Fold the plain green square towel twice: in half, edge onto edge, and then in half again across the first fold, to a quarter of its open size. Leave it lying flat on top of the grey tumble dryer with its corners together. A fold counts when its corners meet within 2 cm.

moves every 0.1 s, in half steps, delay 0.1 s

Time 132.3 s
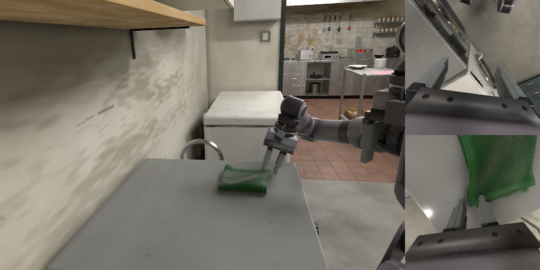C518 R548605469470595503408470525028e600586521 L579557364499600500557501418094e644519336

hold
R500504500
R500504500
R500504500
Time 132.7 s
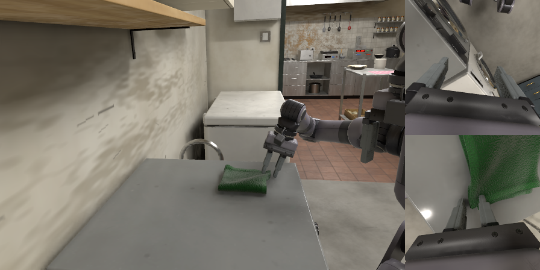C518 R548607469470595503408470525028e601587521 L580557364499600500557501418094e644519336

hold
hold
R500504500
R500506500
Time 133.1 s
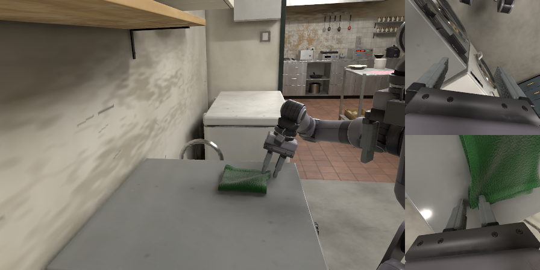C518 R548607469469595503408470525028e601587521 L580557364499600500557501418094e644519336

hold
hold
R500508500500500500494
hold
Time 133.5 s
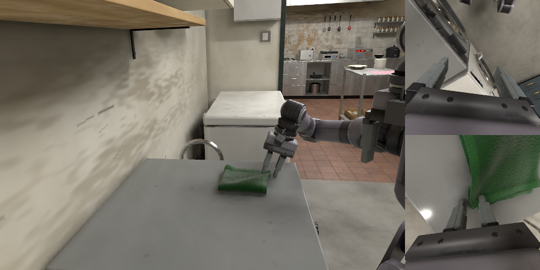C518 R548607469469595503408470525028e601587521 L580557364499600500557501418094e644519336

hold
R498506500500500498494
hold
R500506502500500498494
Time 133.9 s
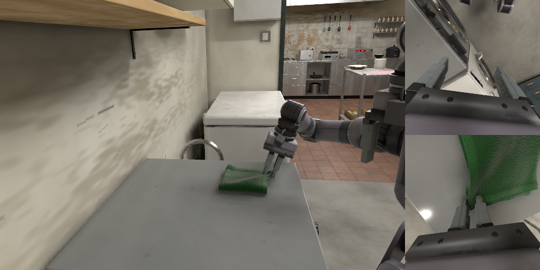C518 R548607469469595503408470525017e601587521 L580557364499600500557501418094e644519336

hold
R500506502500500498496
hold
R502508500500500498497
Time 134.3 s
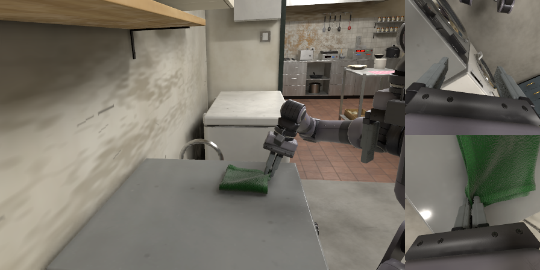C518 R548607469469595502408469525009e601587521 L580557364499600500557501418094e644519336

hold
hold
hold
R502508502502500498497
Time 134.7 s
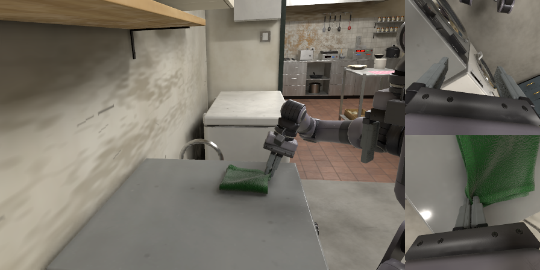C518 R548607469469595502408469525006e601587521 L580557364499600500557501418094e644519336

hold
R500508500500498498504
hold
hold
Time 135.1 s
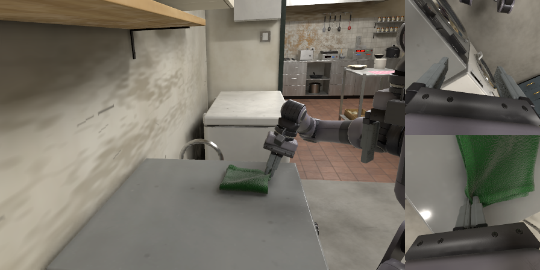C518 R548607469469595502408469525006e601587521 L580557364499600500557501418094e644519336

hold
hold
hold
R500494500
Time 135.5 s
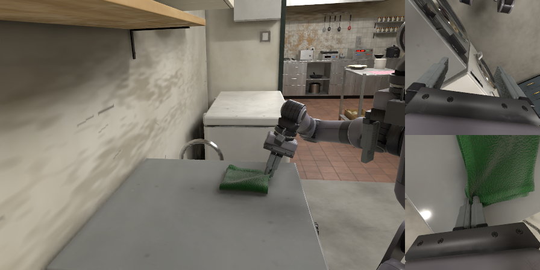C518 R548607469469595502408469525006e601587521 L580557364499600500557501418094e644519336

R496480501501500496500
R488462498
R481448495
R475448492
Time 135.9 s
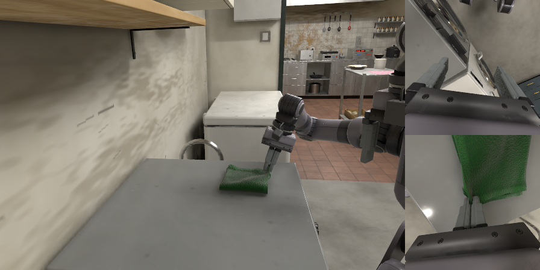C518 R546601468471596503408471525006e597585520 L579557364499600500557501418094e644519336

R470454490
R472462490
R478470491
R487482496
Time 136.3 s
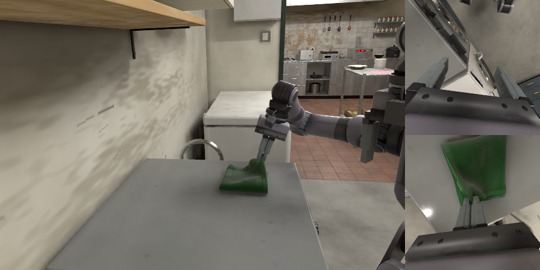C518 R540591466471596503408471525006e588577517 L579557364499600500557501418094e644519336

hold
hold
hold
R503502506
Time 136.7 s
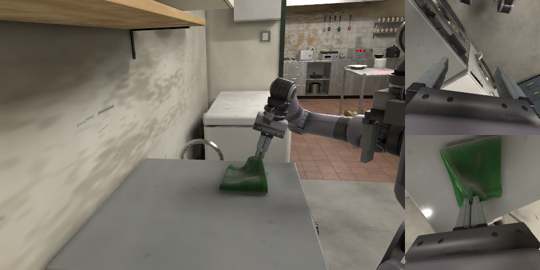C518 R540590466471596503408471525006e587576516 L579557364499600500557501418094e644519336

R504502512
R507504517
R511508519
R513512518
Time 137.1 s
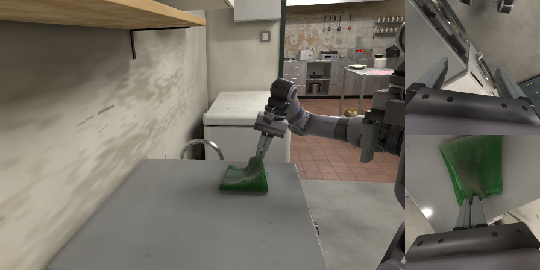C518 R541591469471596503408471525006e590579517 L579557364499600500557501418094e644519336

R512516514
R509516509
R509512505
R505506503
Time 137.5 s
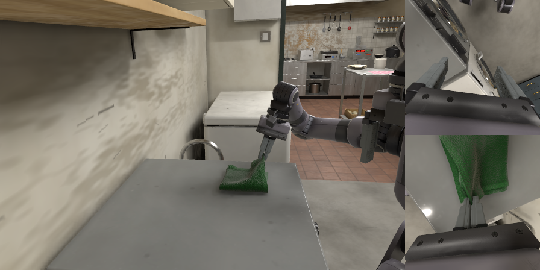C518 R543594471470595503408471525006e593583519 L579557364499600500557501418094e644519336

hold
hold
hold
R503508504
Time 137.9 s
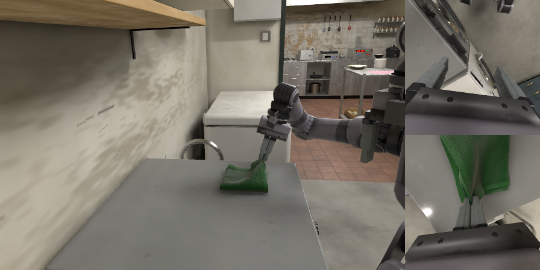C518 R544594472471596503408471525006e594583519 L579557364499600500557501418094e644519336

R505518507e519504507
R505524507e523510509
R505526507
R505528507
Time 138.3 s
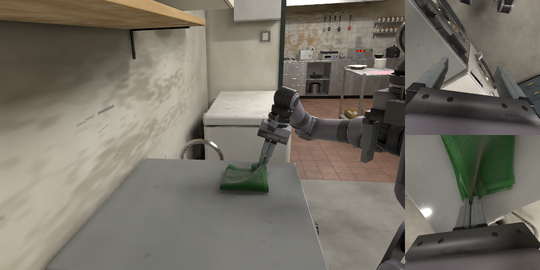C518 R545599473470595503408471525006e598585520 L579557364499600500557501418094e644519336

R505526505
R505520503
R503516504
R502510502
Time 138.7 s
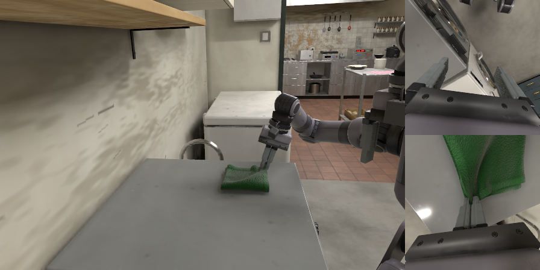C518 R546604474471596503408471525006e601588521 L580557364499600500557501418094e644519336

hold
R500500500
hold
R500500500500500500529
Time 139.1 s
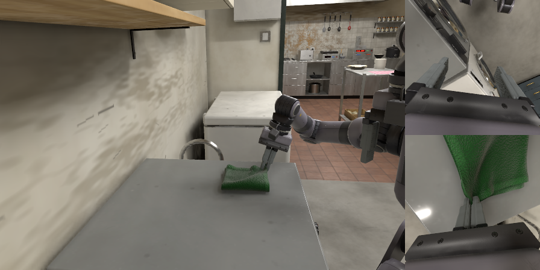C518 R546604474471596503408471525006e602588521 L580557364499600500557501418094e644519336

hold
hold
hold
hold
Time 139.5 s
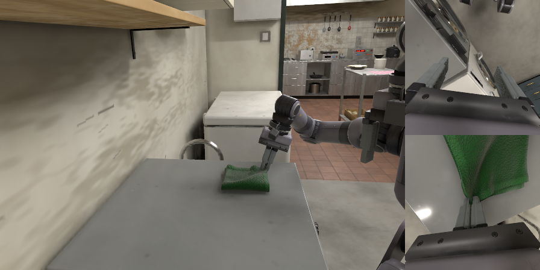C518 R546604474471596503408471525023e602588521 L579557364499600500557501418094e644519336

hold
hold
hold
hold
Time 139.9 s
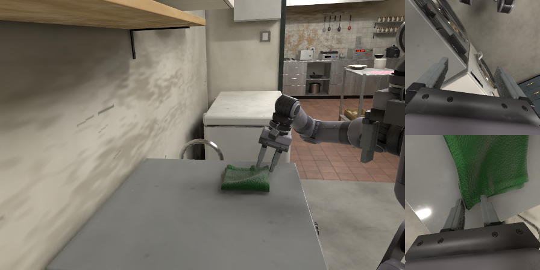C518 R546604474471596503408471525035e602588521 L579557364499600500557501418094e644519336

hold
R500498500
R502488500
R506476499498500500500
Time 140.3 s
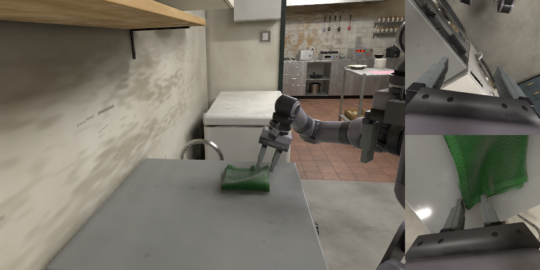C518 R546603474471596503408471525035e601588521 L579557364499600500557501418094e644519336

R511460504490498499500
R518448510482496499500e504504501
R520450515475496498500e517506506
R521458517469496498500e525512504
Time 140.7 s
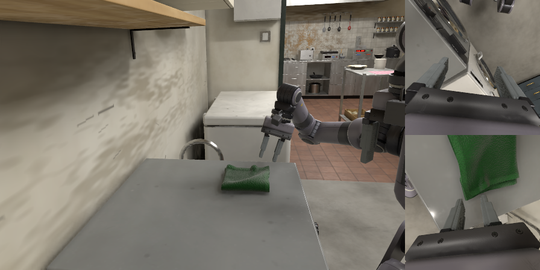C518 R549593476471595490407475526035e602588521 L580557364499600500557501418094e644519336

R519466519467496499500e529516504
R517470518469494498500e525514502
R514474516475496498500e518510501
R510480513482498499500e514504502
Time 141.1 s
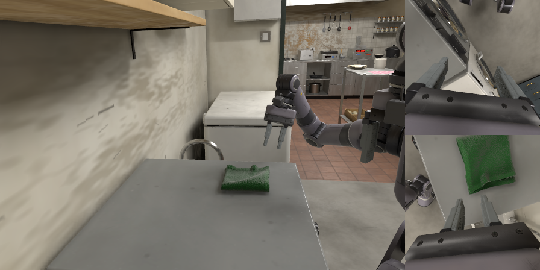C518 R553586480473591468406482528035e607592521 L580557364499600500557501418094e644519336

R505490507488498500500
hold
hold
hold
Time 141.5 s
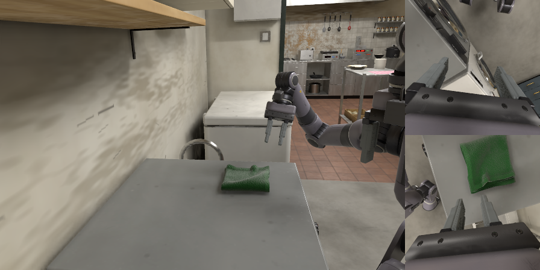C518 R554585481473589463406483528035e609592521 L579557364499600500557501418094e644519336

R506474497496500503526e496486503
R510446497493500505500e493474507
R512436498491500507500e493468507
R510442499491500507500e493472505
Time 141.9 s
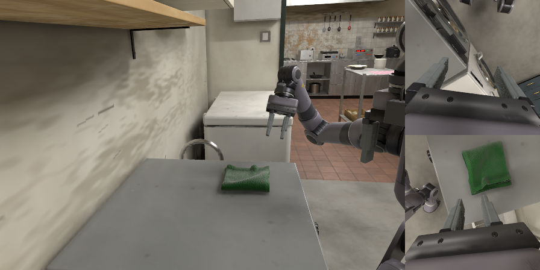C518 R555577480471587460406482529052e608589522 L580557364499600500557501418094e644519336

R506464499e494482503
Re500494502
hold
hold
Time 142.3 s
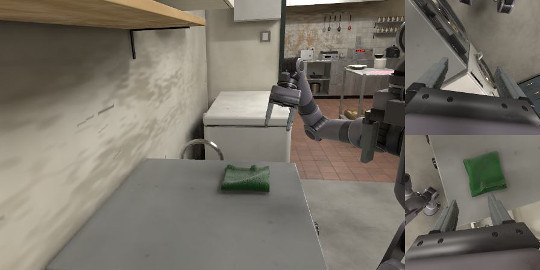C518 R556571480469585457406480529061e607585523 L579557364499600500557501418094e644519336

hold
hold
hold
hold
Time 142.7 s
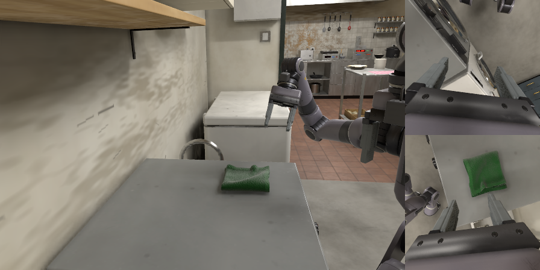C518 R556571480469585457406480529061e607585523 L579557364499600500557501418094e644519336

hold
hold
hold
hold
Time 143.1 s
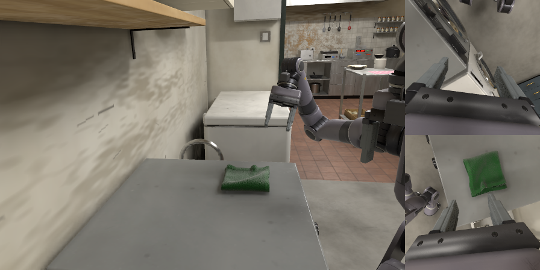C518 R556571480469585457406480529061e607585523 L580557364499600500557501418094e644519336

hold
hold
hold
hold
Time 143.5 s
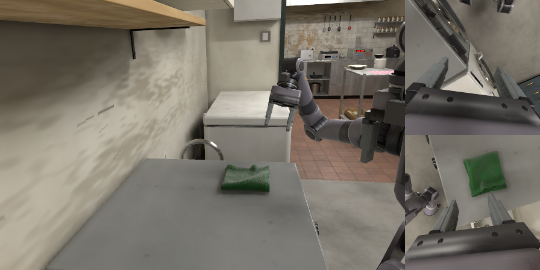C518 R556571480469585457406480529061e607585523 L579557364499600500557501418094e644519336

hold
hold
hold
hold
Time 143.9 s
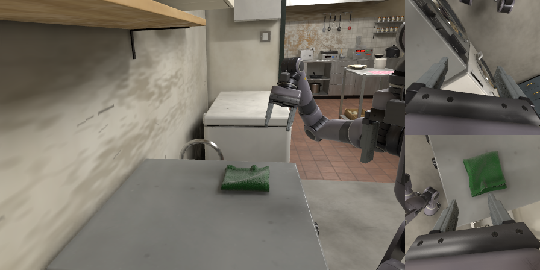C518 R556571480469585457406480529061e607585523 L579557364499600500557501418094e644519336

done
